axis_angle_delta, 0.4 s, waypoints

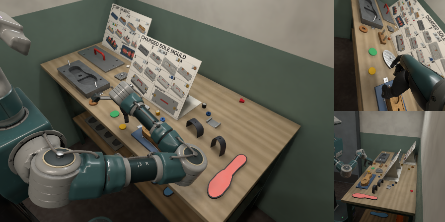R 428 103 99, 0 -1 -100, 68 73 -1, 38, tips 16 10 117, 15 83 115, 6 43 74, -10 40 66, -21 39 60. Base. Camera 46 -519 772, 52 52 -68, 70 -71 -1

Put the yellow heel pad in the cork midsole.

position: -1.0 4.3 -5.4; rotation: 0.04 0.00 1.00 11.9; gripper: 2.8; thumb: 0.0 0.8 -1.0; index: 0.1 -0.8 -0.8; middle: 0.0 0.0 -0.1; ring: 0.0 0.0 0.0; little: 0.0 0.0 0.0
base: 0.0 0.0 0.0
